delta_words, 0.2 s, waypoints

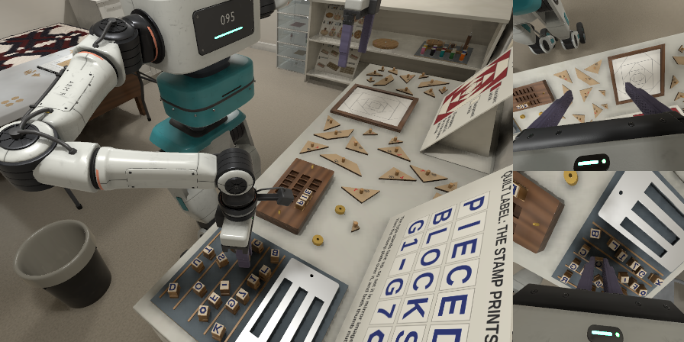R -48 574 348, 0 100 0, -14 0 -99, 18. L 286 350 904, 0 100 0, 63 0 77, 128. Base. Camera 1387, -3 67 74, 100 4 0

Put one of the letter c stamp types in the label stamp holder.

R up 20 tipaway 0 close 6 L right 0
